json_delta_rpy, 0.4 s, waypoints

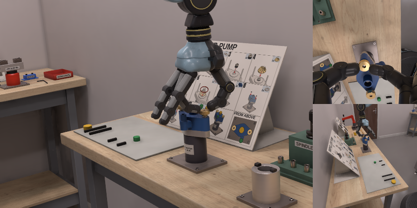R 695 -497 998, 1 0 -100, -100 -4 -1, 18, tips 0 -23 158, 30 115 165, 0 18 159, -30 114 165. Base. Camera 223 -1652 1334, 28 93 -24, 95 -31 -8

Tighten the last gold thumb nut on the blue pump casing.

{"arm": {"position": {"x": 0.1, "y": -0.8, "z": -1.3}, "rotation": {"roll": 0.1, "pitch": 0.4, "yaw": -35.1}, "grip": 0.02, "thumb": {"thumb_x": 0.0, "thumb_y": 3.0, "thumb_z": -1.1}, "index": {"index_x": 0.0, "index_y": -1.0, "index_z": 0.0}, "middle": {"middle_x": 0.0, "middle_y": -4.0, "middle_z": -1.6}, "ring": {"ring_x": 0.0, "ring_y": -0.3, "ring_z": 0.2}}, "base": {"forward": 0.1, "left": 0.0, "turn_left": 0.0}}
